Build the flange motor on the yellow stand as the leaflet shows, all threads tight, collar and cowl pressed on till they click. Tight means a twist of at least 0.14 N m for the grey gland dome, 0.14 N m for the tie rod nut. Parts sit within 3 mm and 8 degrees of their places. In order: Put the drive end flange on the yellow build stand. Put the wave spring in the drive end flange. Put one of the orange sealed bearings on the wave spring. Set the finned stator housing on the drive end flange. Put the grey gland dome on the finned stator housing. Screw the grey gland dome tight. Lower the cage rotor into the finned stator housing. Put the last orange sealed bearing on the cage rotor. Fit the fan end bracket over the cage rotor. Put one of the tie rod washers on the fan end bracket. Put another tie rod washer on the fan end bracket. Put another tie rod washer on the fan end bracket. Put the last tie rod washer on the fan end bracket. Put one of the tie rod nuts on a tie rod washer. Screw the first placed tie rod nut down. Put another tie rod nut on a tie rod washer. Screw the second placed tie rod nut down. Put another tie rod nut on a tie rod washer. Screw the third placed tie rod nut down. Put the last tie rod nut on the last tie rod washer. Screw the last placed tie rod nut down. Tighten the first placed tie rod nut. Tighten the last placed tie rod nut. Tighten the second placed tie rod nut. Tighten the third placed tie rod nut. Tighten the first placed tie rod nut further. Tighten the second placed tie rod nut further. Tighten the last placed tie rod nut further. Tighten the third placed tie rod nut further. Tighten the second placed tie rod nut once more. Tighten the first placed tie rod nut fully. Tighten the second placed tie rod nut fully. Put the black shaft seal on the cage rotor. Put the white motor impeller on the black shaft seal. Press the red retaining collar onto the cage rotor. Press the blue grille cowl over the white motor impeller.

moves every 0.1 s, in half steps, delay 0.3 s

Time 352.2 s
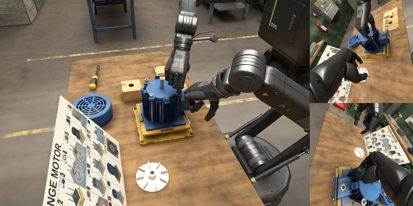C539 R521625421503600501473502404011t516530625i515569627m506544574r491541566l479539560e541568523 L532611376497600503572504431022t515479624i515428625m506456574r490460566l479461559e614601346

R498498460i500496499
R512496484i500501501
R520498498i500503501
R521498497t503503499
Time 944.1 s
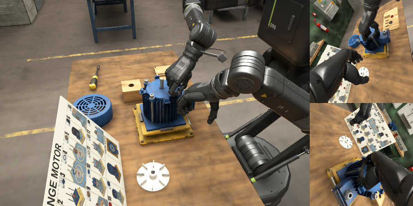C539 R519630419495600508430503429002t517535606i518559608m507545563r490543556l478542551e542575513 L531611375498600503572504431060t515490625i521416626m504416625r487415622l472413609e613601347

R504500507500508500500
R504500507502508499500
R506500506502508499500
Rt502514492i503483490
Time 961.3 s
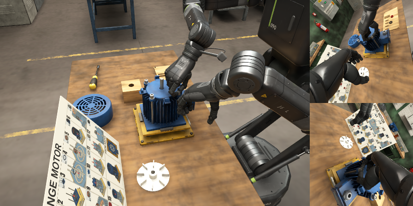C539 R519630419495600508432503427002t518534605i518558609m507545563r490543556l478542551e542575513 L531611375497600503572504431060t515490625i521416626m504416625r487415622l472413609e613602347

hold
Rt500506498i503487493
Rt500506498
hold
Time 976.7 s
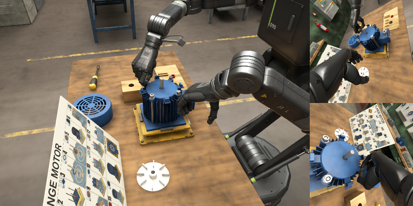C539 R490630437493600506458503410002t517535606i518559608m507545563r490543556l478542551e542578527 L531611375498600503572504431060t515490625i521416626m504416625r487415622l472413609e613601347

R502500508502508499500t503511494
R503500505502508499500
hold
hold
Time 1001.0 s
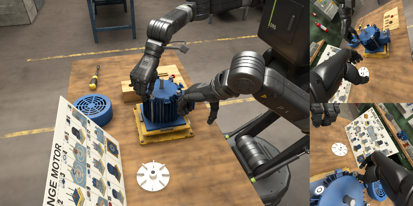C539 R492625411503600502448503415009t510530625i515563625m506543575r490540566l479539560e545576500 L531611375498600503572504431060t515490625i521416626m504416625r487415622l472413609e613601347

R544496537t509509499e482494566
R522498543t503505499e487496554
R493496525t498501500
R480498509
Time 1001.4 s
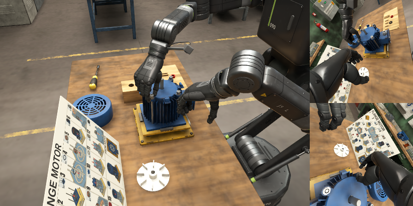C539 R497625410503600501448503414012t515527625i515563625m506543575r490540566l479539560e544576501 L531611375497600503572504431060t515490625i521416626m504416625r487415622l472413609e613601347

R476498514t497499501
R478498522t499499500
R478500526i499497499
R472500495i500493499
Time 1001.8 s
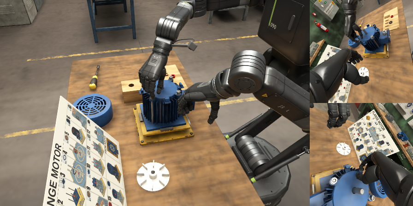C539 R499625414503600501449502414008t516531624i516565626m506543575r490540566l479539560e543575508 L532611375497600503572504431060t515490625i521416626m504416625r487415622l472413609e613601347

R467500463
R488498459i500498500
R510498478i500501500
R521496492
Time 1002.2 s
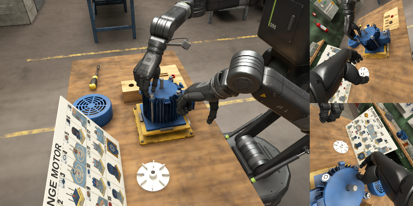C539 R493625417503600501448503415008t515530624i515564625m506543575r490540566l479539560e543576507 L531611376498600502572503431060t515490625i521416626m504416625r487415622l472413609e613601347

R522494494
R520494486t506501500
R521494484t507503500
R531494505t508505500
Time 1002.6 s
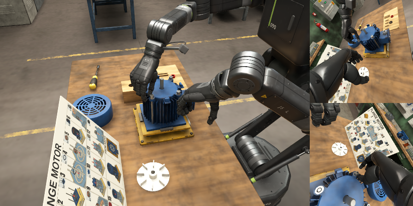C539 R493626411503600502448503415009t510529624i515563625m506543575r490540566l479539560e545576500 L531611375498600503572504431060t515490625i521416626m504416625r487415622l472413609e613601347

R539494535t509509499e483494563
R519496542t504507499
R496498525t499501500
R484500512t497499500
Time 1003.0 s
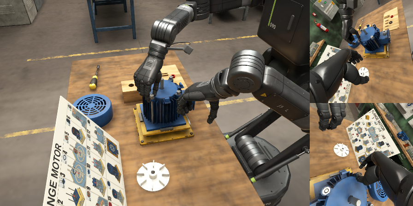C539 R498625411503600501448503414009t516529625i515563625m506544575r490540566l479539560e543575505 L532611375497600503572504431060t515490625i521416626m504416625r487415622l472413609e614601347

R479500516t497498500
R480500525i499497499
R482500524
R477498492i500492498
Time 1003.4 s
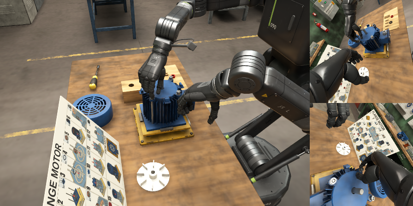C539 R498625414503600501449502414008t516531624i516566626m506543575r490540566l479539560e543575508 L532611375497600503572504431060t515490625i521416626m504416625r487415622l472413609e613601347

R473494458i500497499 L504496502
R491494457i500500501
R511496480
R520498495i500501500
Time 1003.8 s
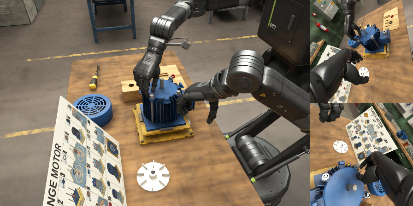C539 R493625417504600501448503415008t515530624i515563625m506543575r490540566l479539560e543575507 L531611376498600502572503431060t515490625i521416626m504416625r487415622l472413609e613601347

R519504496
R515510489
R513510483i499501500
R518510499
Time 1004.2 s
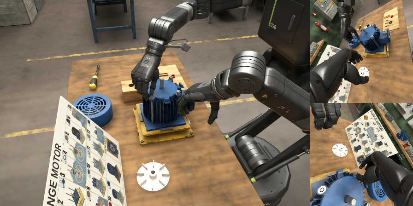C539 R494623410503600501448503415008t514530624i516562625m506544575r490540566l478539560e545575500 L532611375497600503572504431060t515490625i521416626m504416625r487415622l472413609e613601347

R518502520
R505496529
R491496524
R488496511
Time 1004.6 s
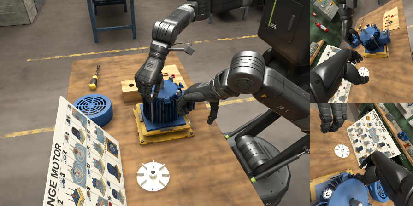C539 R497625408503600502448503415009t515530624i515563625m506544575r490540566l479539560e545575499 L531611375498600503572504431060t515490625i521416626m504416625r487415622l472413609e613601347

hold
hold
hold
R505472504500502500500e498480501
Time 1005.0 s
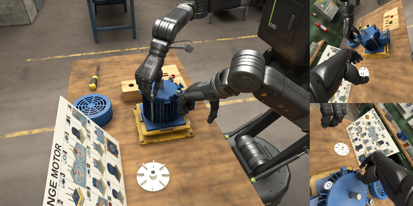C539 R496625412503600501448503415008t515530624i515563625m506543575r490540566l479539560e544576504 L531611375497600503572504431060t515490625i521416626m504416625r487415622l472413609e613601347

R504448507500506500500e498466504
R501438506500508500500e498464501
R500448504500506500500
R501468502500504500500
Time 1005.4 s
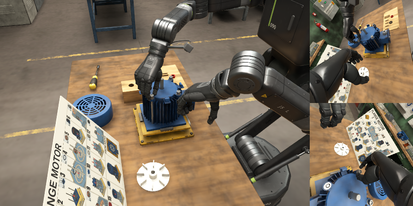C539 R496624412503600501448503415008t515530624i515563625m506544575r490540566l479539560e544574504 L531611375498600503572504431060t515490625i521416626m504416625r487415622l472413609e613601347

R501486502
hold
hold
hold
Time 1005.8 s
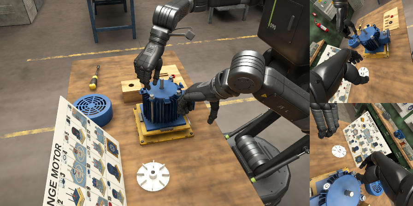C539 R496614412503600501444503417008t515530624i515563625m506543575r490540566l479539560e543568504 L531611375497600503572504431060t515490625i521416626m504416625r487415622l472413609e613602347

Rt499496501i499506501
Rt499483503i499520503
Rt500469501i499533500
Rt500464498i500534497
Rt501473496i501523496
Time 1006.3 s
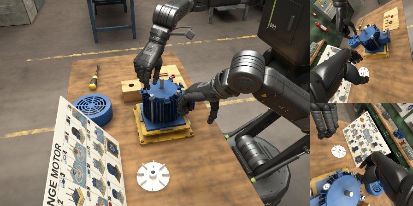C539 R496614412503600501444503417012t515528625i515566626m506544575r490540566l479539560e543568504 L531611375497600503572504431060t515490625i521416626m504416625r487415622l472413609e613602347

hold
hold
hold
R502498503501500502500t500507501i500498501
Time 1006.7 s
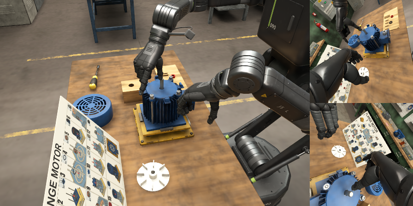C539 R496614412503600501444503417068t515491624i515604624m506543575r490540566l479539560e543568504 L531611375498600503572504431060t515490625i521416626m504416625r487415622l472413609e613602347

R500498504502500503500t500513502i500492502
R499498503503502505500t500515500i500489501
R499498503503502505500t500513495i500488501
R502498503503500505500t500511489i500489494
R500500504503500505500t500511483i500488487
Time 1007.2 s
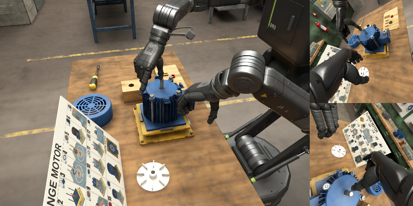C539 R495614413502600502444503417064t516494624i515603625m506543575r490540566l479539560e543568504 L531611375498600503572504431060t515490625i521416626m504416625r487415622l472413609e613602347

R500502504503502505500t501509487i501488483
R500504504506502506500t501511492i501490488
R500516504506500506500t501510497i501490494
R500530504504500507500t501511499i501490499
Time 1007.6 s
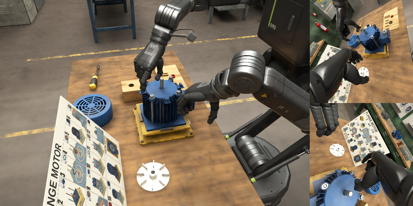C539 R495614413499600504443503418038t516511614i515585620m506543575r490540566l479539560e543568504 L531611375497600503572504431060t515490625i521416626m504416625r487415622l472413609e613602347

R502542503503500505500t500505500i500495500
R500546504t500502499i501496498m500500498r500501499l500500499
R502542503t499494500i500498500m500500499r500501500
R504534502t500499500i500496500
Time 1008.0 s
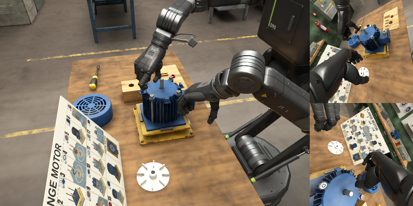C539 R494618413495600508442503418018t517524606i517571608m506543575r490540566l479539560e543569503 L531611375497600503572504431060t515490625i521416626m504416625r487415622l472413609e613602347

R504518502t500502500i500497501m500500501r500500501
hold
R502498503i500498500
Rt501508497i502491496m500500498r500500498l501500499
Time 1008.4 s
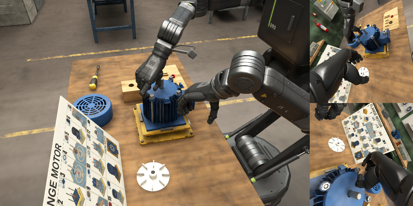C539 R494627414494599508442503418017t517523606i517567608m506543573r490541566l478539559e544573503 L531611375498600503572504431060t515490625i521416626m504416625r487415622l472413609e613602347

Rt500501500i500499500m500500501r499500500l501500500
Rt500500501i499502501m500500501r500500501
Ri499505502r500500501l500500501
hold
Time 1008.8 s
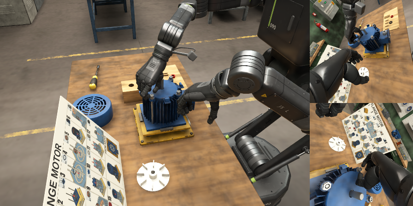C539 R494628414493599509442503418007t517530605i518561606m506543573r490540565l479539559e544574503 L531611375497600503572504431060t515490625i521416626m504416625r487415622l472413609e613602347

hold
hold
R503506501500504500500
R503512498500506500500e503500489
R504510500500506500500
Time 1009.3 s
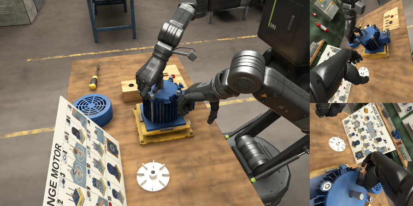C539 R494628414493599509442503418011t517529606i518565608m506543575r490540566l479539560e544574503 L531611375498600503572504431060t515490625i521416626m504416625r487415622l472413609e613602347

R503500501498504501500
hold
R502498503500502500500
hold
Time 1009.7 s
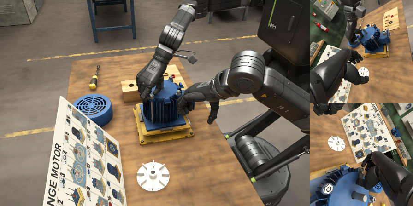C539 R495630413494599509439503421011t517529606i518565608m506543575r490540566l479539560e544574503 L531611375498600503572504431060t515490625i521416626m504416625r487415622l472413609e613602347

hold
hold
Rt500505500i500495500
hold
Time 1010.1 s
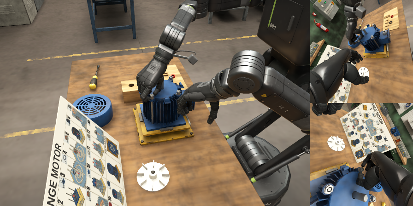C539 R495630413494599509438503421011t517529606i518565608m506543575r490540566l479539560e544574502 L531611375497600503572504431060t515490625i521416626m504416625r487415622l472413609e613602347

Ri501495500
R501496502500502500500
Rt500501500
R501498502500502500500t501498499i500498499
Rt501500498i500496498m500500497r500500498l500500498
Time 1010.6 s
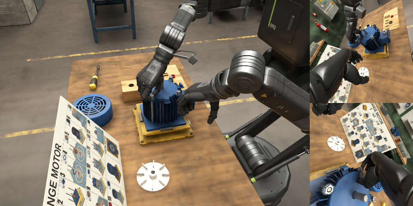C539 R495630413494599509438503421004t517533606i518560608m506543574r490540566l479539560e544574502 L531611375497600503572504431060t515490625i521416626m504416625r487415622l472413609e613602347

Rt501502498r500500497l501500497
Rt500504499i501495498m500500497r500500497
Rm500500497r500500497l501501497
Rm500500497r500500497
Rm500500497r500500497l500500498
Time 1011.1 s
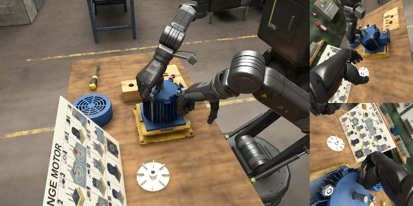C539 R494630413494599509437503422003t518533605i518558607m506543572r490540564l479539557e544574502 L531611375498600503572504431060t515490625i521416626m504416625r487415622l472413609e613602347

R504498502500504500500t500505498i501494497m500500497r500500497l500500498
R502498503500510500500t500506497i501492496m500500497l500500498
R502498503500512500500t501507497m500500497r500501497l500501498
R502498503498514501500m500500497l500501498
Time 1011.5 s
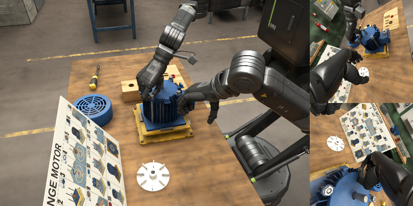C539 R494630413494599509437503422002t518534606i519558608m506543568r490540561l479540555e544574502 L531611375497600503572504431060t515490625i521416626m504416625r487415622l472413609e613602347

R504498502498512501500m500501498
Rm500501498r499501499l500501499
hold
Ri502492496m500501499r499501499l500501499
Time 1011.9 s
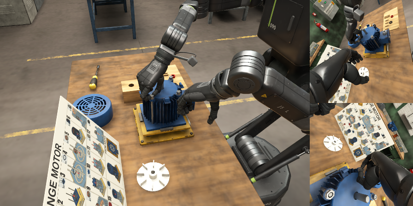C539 R494630413495599509431503428002t518534606i518558608m506543564r490541558l479541552e544574501 L531611375497600503572504431060t515490625i521416626m504416625r487415622l472413609e613602347

hold
R502498503500504500500t501508496i502490495r500501499
R502500503500512500500t500509496
R502500503502518499500i501489494
R502500503500520500500t501509496r500501500l501500500
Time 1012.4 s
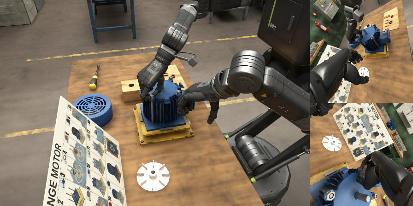C539 R494630414495599509429503430002t518535605i519558608m506545563r490542556l476542551e544573501 L531611375497600503572504431060t515490625i521416626m504416625r487415622l472413609e613602347

R500498504500516500500
hold
hold
R502500503500514500500
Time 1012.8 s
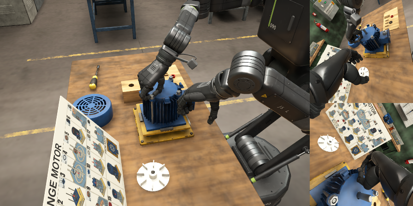C539 R495630414496599509421503439002t518535606i518558608m506545563r490543556l478542551e545573499 L531611375498600503572504431060t515490625i521416626m504416625r487415622l472413609e613602347

R502500503500526500500
R502500503500534500500e512510472
R502500503500532500500
R502500503500522500500
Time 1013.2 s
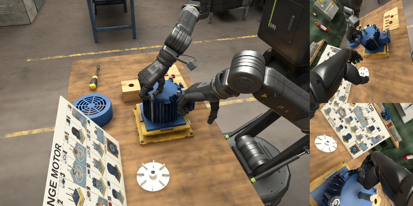C539 R495630414498599510415503447002t518535606i518558608m506545563r490543556l478542551e546573496 L531611375497600503572504431060t515490625i521416626m504416625r487415622l472413609e613602347

hold
hold
R502500503500514500500
R502500503500528500500
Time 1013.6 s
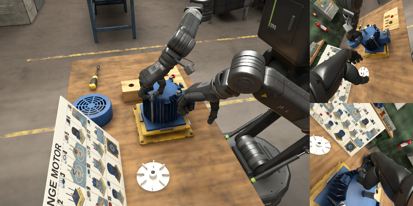C539 R495630414499599510408503461002t518534606i518558608m506545563r490543556l478542551e547574493 L531611375497600503572504431060t515490625i521416626m504416625r487415622l472413609e613601347

R502500503500534500500
R503500505500532500500
R503500505500520500500
R503500505500508500500
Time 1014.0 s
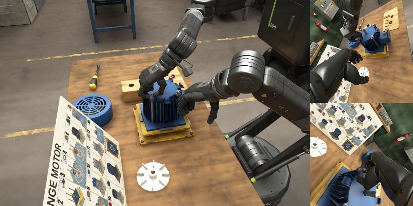C539 R495630414501599510403503475002t518534606i518558608m506545563r490543556l478542551e549574489 L531611375497600503572504431060t515490625i521416626m504416625r487415622l472413609e613602347

hold
hold
R502500503500514500500
R502500503500528500500
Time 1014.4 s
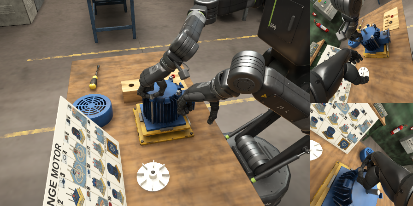C539 R495630414501600510401503484002t518534606i518558608m506545563r490543556l478542551e550574486 L531611375498600503572504431060t515490625i521416626m504416625r487415622l472413609e613601347

R504500502500534500500
R504500502502532499500
R504500502502522499500
hold
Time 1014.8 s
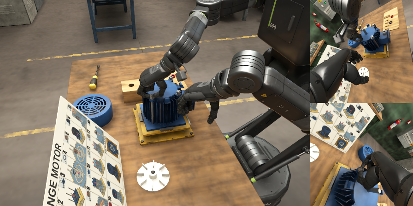C539 R495630414502600510400503496002t517534606i518558608m506545563r490543556l478542551e552574483 L531611375497600503572504431060t515490625i521416626m504416625r487415622l472413609e613601347

hold
hold
R505498504500496500500t501505498i501494498
R503496505500492500500t499500500i500499500
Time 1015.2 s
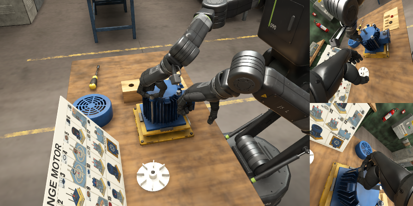C539 R495630414504599510400503509002t517534606i518558608m506545563r490543556l478542551e556574476 L531611375498600503572504431060t515490625i521416626m504416625r487415622l472413609e613601347

R503496505499490498500t500499500i500501500
R502496503497490499500t500498500i500502500
R502494503498492501500t500497500i500502500
R502492503500494500500t500497500i500503500
